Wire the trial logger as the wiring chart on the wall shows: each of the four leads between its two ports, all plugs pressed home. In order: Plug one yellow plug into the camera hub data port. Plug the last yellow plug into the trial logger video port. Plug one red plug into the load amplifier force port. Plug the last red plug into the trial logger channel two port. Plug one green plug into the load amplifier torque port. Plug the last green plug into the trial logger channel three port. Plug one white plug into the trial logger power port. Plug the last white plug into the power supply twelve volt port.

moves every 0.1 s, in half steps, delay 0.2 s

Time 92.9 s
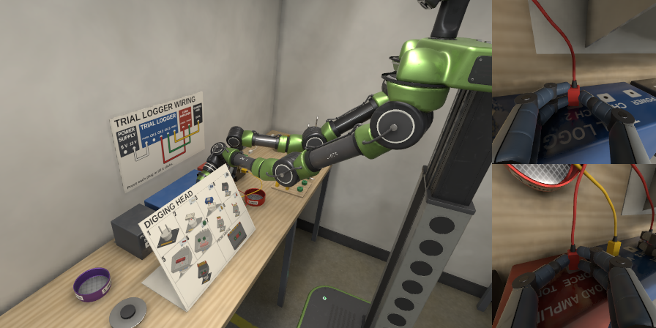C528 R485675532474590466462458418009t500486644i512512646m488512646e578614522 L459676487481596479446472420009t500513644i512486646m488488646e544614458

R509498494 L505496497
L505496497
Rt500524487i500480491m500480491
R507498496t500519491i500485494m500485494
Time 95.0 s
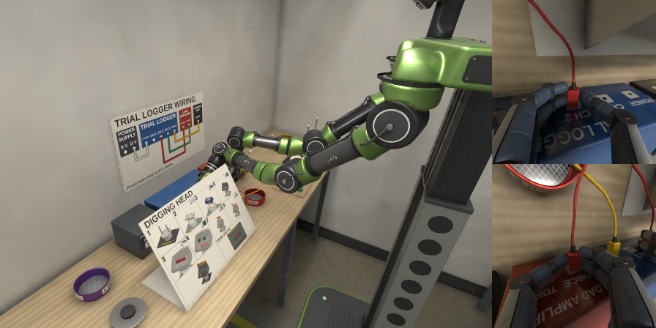C528 R486675532473590466462458418020t500480644i512517646m488517646e580616522 L460675486479596480447472420021t500519645i512481646m488482647e547618456

R504496499m500503500 L502496500i500498500
R508488498 L506488499
R512478500 L512478498i500499500
R516464501 L516466499
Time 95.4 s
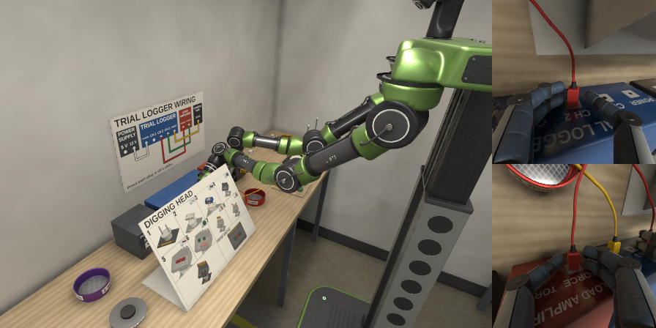C528 R486675532473590466462458418029t500476645i512522646m488522646e580616522 L459675486479596480447472420030t500524646i512478646m488477646e547618456

R519454502498500500500 L523456504500498502500
R525444503492502502500 L533452512503494504500
R527442505487504505500 L545454524507490505500
R529440511481506508500 L563464540516484507500
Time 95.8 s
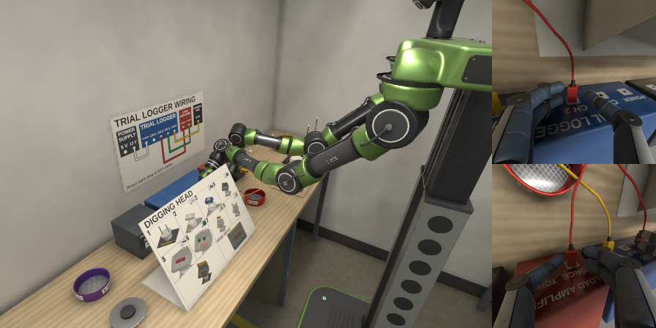C528 R488669532473590465462457418029t500476645i512522646m488523646e582618522 L462670487479596480448472420030t500524646i512477647m488477646e549620455

R527440513475508509500 L578472556524480509500
R522444516476508511500 L593484567537478511500
R516446517478508511500 L602492573547478513500
R507452517484506511500 L608498570559480511500
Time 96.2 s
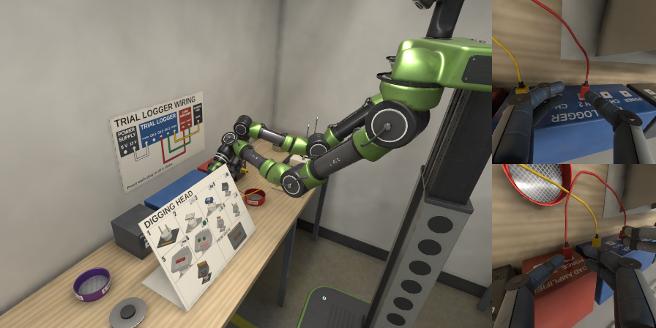C528 R491661533467584457461447425029t500476645i512522646m488523646e586622525 L472665495476596489456479413030t500524646i512477647m488477646e555624455

R501456514492506510500 L608500562567480509500
R494462509502504508500 L603500549572478504500
R487468505509502504500 L599500537576476501500
R482474504516502501500 L593498526575470495500
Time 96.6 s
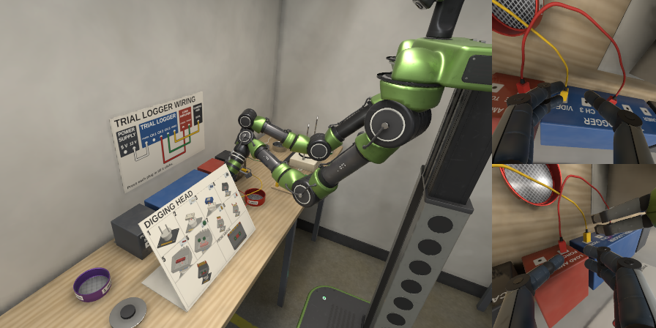C528 R492654536462580453462440430029t500476645i512522646m488523646e587622527 L488665506469594517467506406030t500524646i512477647m488477646e566633449

R478478500520502498500 L589498517574466491500
R475482499522504496500 L584496512569460486500
R473484499524506495500 L581496506566456483500
R473488497524508495500 L580494504561452478500
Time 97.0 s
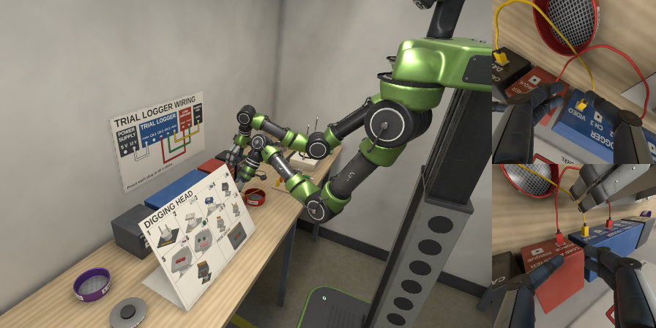C528 R489650536461583461461447425029t500476645i512522646m488523646e584620526 L501665510466582545483542411030t500524646i512477647m488477646e576640438

R471488496526512497500 L578494503558448474500
R471490496524516499500 L578492501553446469500
R468490494525520501500 L575492499548442466500
R466492494524524506500 L575492497544440465500
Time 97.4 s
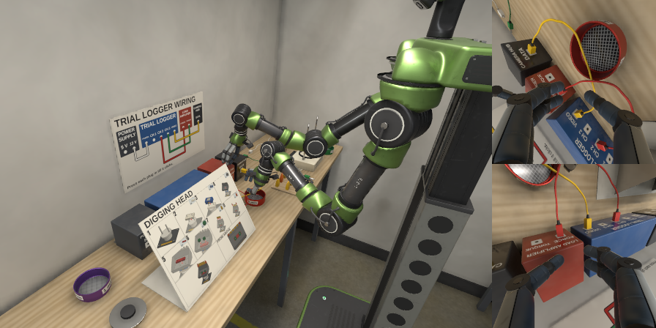C528 R484649536461588474456457421029t500476645i512522646m488523646e580616523 L513664512460570560511568428030t500524646i512477647m488477646e584644429

R464492491522526510500 L575494497539440462500
R464492491519528513500 L575494497535440460500
R465492491517528515500 L573494498531442459500
R468492492516528517500 L567496497527446462500
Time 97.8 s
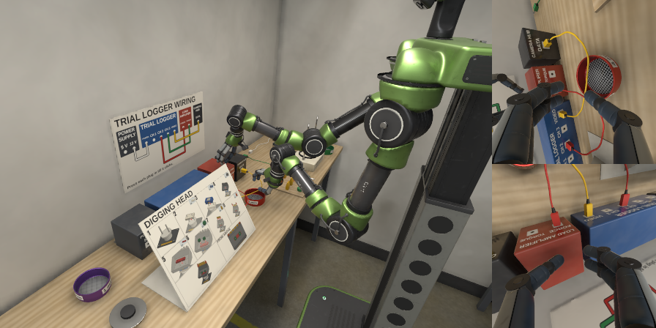C528 R478648536456589489447465423029t500476645i512522646m488523646e577614519 L524663512454564561544576453030t500524646i512477647m488477646e590645422

R470492494514524518500 L559496499522452465500
R476492494511522516500 L549496498518460470500
R481494496509516513500 L538496498513470475500
R489496496506512509500 L526498499509480484500
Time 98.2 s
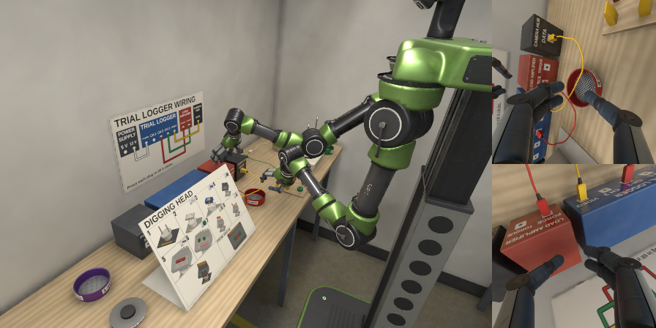C528 R473647535448585502440465428029t500476645i512522646m488523646e576613515 L533662511450566556567570478030t500524646i512477647m488477646e594646418

R495496497503506505500
hold
R502498500
hold
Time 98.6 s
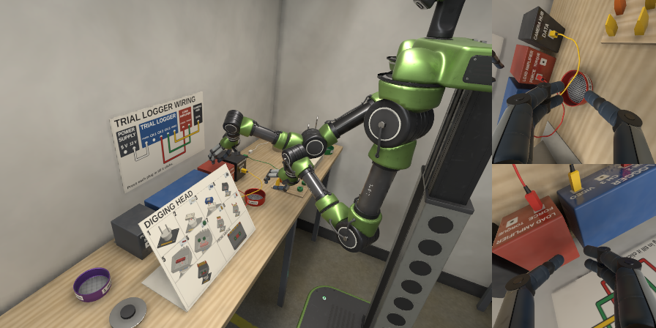C528 R471647535445583507438465430029t500476645i512522646m488523646e576612514 L536662511450567554574566487030t500524646i512477647m488477646e595646417

hold
hold
hold
L500500502
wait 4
R502494500 L500494500
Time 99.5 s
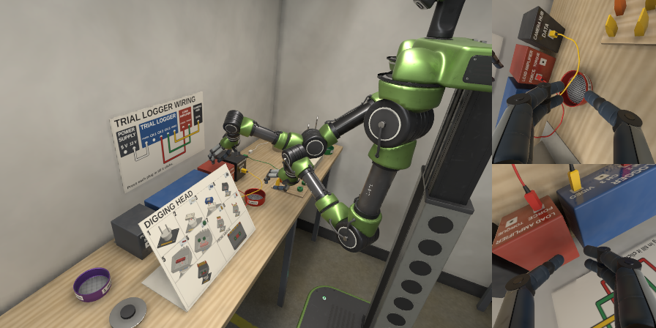C528 R471647535445583507438465430029t500476645i512522646m488523646e576612514 L536662512450567554574566487030t500524646i512477647m488477646e595646417

R502480500e498480500 L500482500e496484503
R502462500e498462500 L502462500e497466505
R502442500e496446501 L502444500e497450505
R504432499e496438501 L504434499e497442505
R504430499e496436501 L502432500e497440505
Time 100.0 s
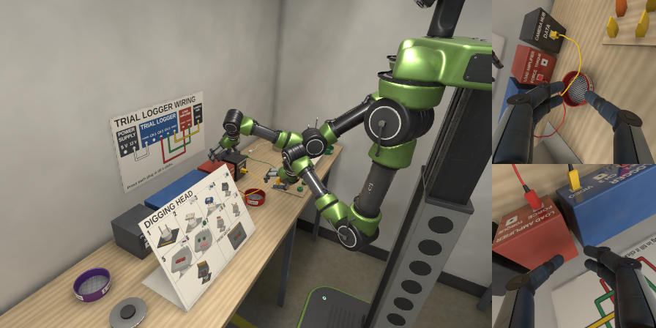C528 R471643535445583507438465430029t500476645i512522646m488523646e575609514 L535659512450567554574566487030t500524646i512477647m488477646e595642417

R504434499e498436500 L502434500e497440505
R502442500e498438500 L502442500e498440502
R502458500e500446502 L502458500e502446498
hold
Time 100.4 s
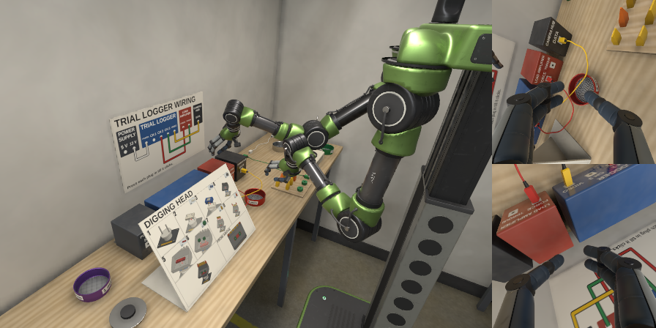C528 R471633535445583507438465430029t500476645i512522646m488523646e575600514 L535649512450567554574566487030t500524646i512477647m488477646e594633418

hold
hold
hold
hold
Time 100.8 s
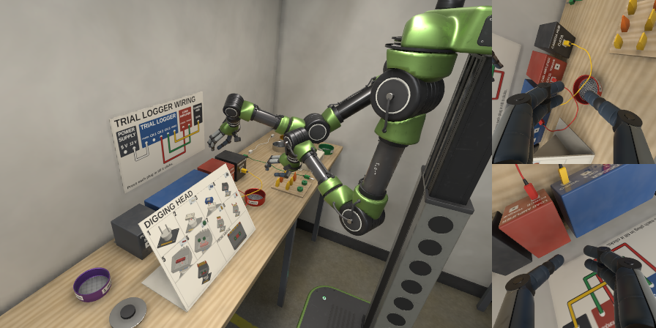C528 R471630535445583507438465430029t500476645i512522646m488523646e576595514 L535645512450567554574566487030t500524646i512477647m488477646e595629417

B500498501
B500493503
B500484506
B500475509
B501466512
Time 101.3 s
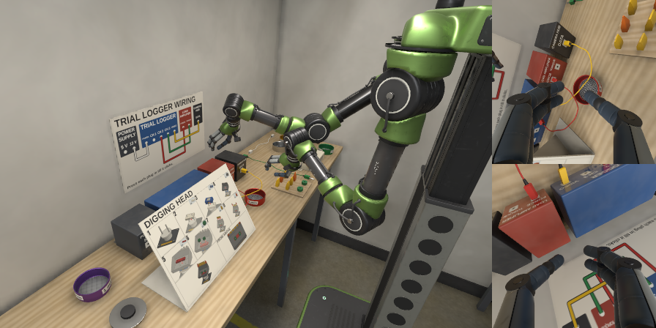C528 R471629535445583507438465430029t500476645i512522646m488523646e576595516 L536645512450567554574566487030t500524646i512477647m488477646e596629419

B501457516
B501449519
B501443521
B502438523
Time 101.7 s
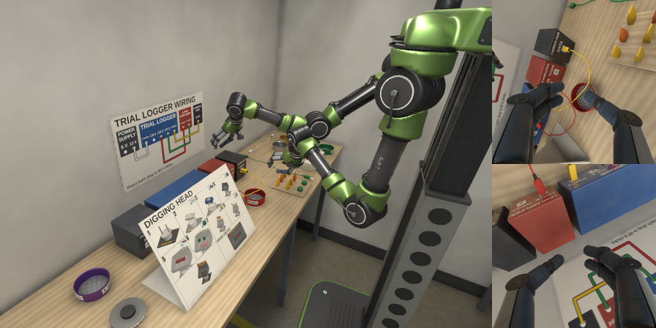C528 R475629542445583505441465427029t500476645i512522646m488523646e581596529 L540645522447567552574566490030t500524646i512477647m488477646e605629432

B503434525
B503430526
B502428527
B502426528
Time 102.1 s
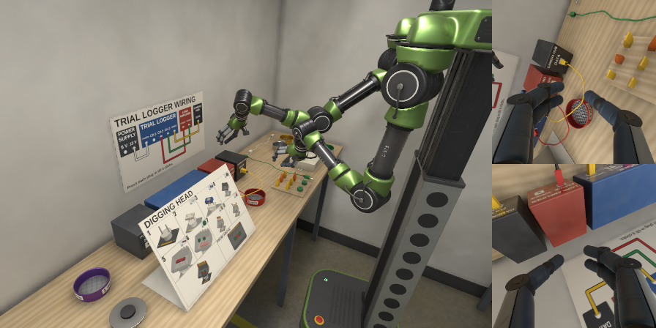C528 R480629554444583501446465424029t500476645i512522646m488523646e587595548 L546645538444567549575566495030t500524646i512477647m488477646e617629454

B502427528
B503428527
R502498500 L502498500 B502430526
B502434524
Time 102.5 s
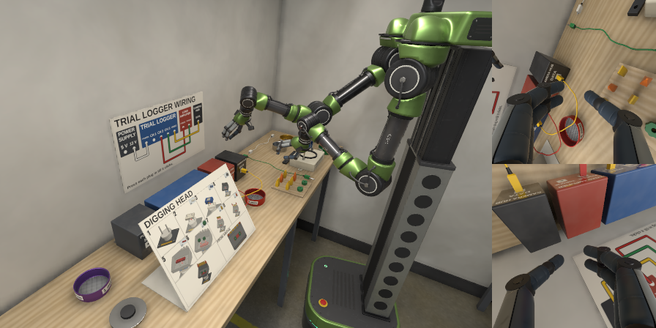C528 R485629569444583497452465420029t500476645i512522646m488523646e592595571 L552645558440567544575566501030t500524646i512477647m488477646e630629480

B502439523
B502445521
B501451518
B501459515
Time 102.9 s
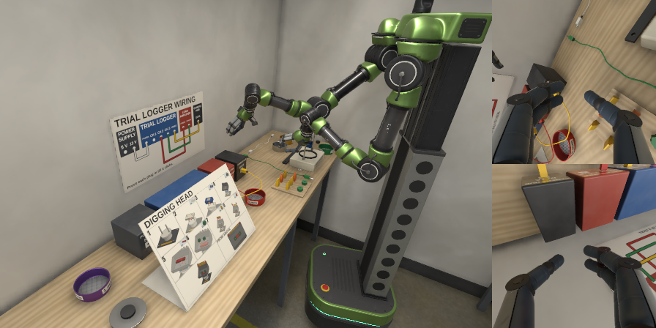C528 R488629583445583493458464417029t500476645i512522646m488523646e594595591 L556645577437567540575566506030t500524646i512477647m488477646e638629502

B501467512
B500476509
B500485506
B501493502
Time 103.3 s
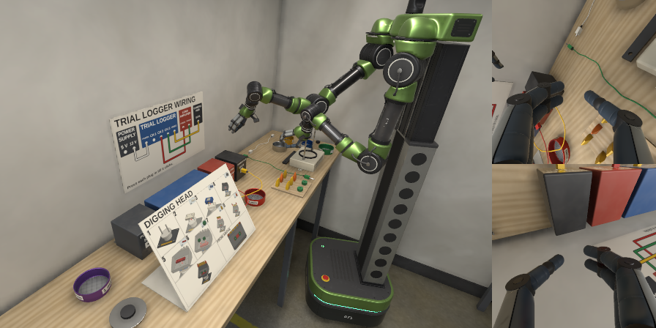C528 R490629591445583490461464415029t500476645i512522646m488523646e596595602 L558645588436567537574566509030t500524646i512477647m488477646e643629515

B509496500
B519494500
B527490500
B524490500
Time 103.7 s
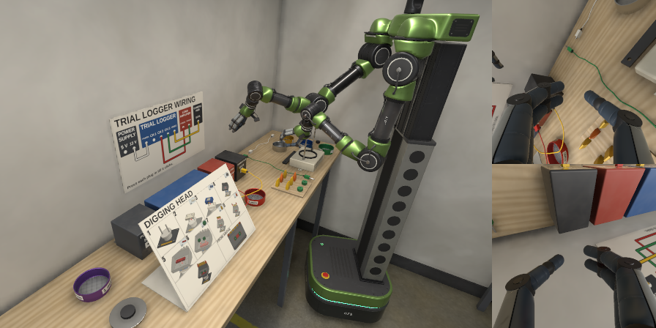C528 R489629592445583490462465414029t500476645i512522646m488523646e592595605 L557644590435567537574566510030t500524646i512477647m488477646e640629518

B514494500
hold
hold
hold
